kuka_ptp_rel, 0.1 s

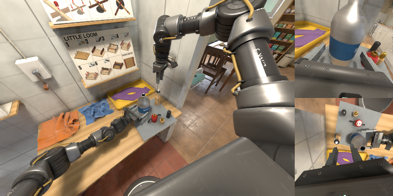R joints 125 26 -132 85 -68 33 -73, 591 -301 304, 0 0 -100, -60 80 0, 38. L joints 49 9 -89 74 9 -2 -127, 581 -158 76, 46 -87 -17, -89 -46 0, 110. Torso joints 789. Base. Head -22 45. Camera 126 -31 668, 66 -26 -70, -37 -93 0

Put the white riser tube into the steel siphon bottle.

R: PTP_REL {A1 -1.19, A2 -0.06, A3 0.15, A4 -1.63, A5 -0.24, A6 -0.13, A7 -4.89}
L: PTP_REL {A1 0.09, A2 -1.36, A3 0.08, A4 -2.13, A5 -0.12, A6 0.74, A7 0.15}
